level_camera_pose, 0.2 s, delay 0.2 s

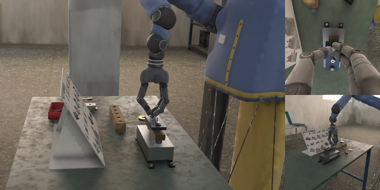R 62 448 1296, 0 100 0, 98 0 19, 0, tips 0 -12 176, 15 8 177, -15 10 178. Base. Camera 604, 2 29 96, 100 -5 0
R516612574500600500598500519000t500500500i500500500m500500500 B500500500

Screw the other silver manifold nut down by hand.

R516612575500600499580500440000t500504499i500498499m500496499
